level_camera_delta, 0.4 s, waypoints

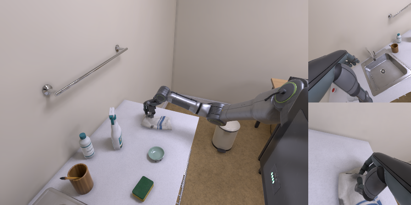R -44 776 887, -6 99 -15, -57 9 81, 0, tips 20 45 128, 23 61 130, 8 53 74, -12 51 67, -26 50 61. L -153 210 -90, 0 100 0, 93 0 -37, 114, tips 18 13 147, 25 -124 148, 5 -124 149, -15 -125 145, -33 -123 122. Camera 822, 0 59 81, 100 1 0

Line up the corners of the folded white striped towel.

R493511514486491491500t502510495i502490494m500500501r500500500l501499501 L500500500
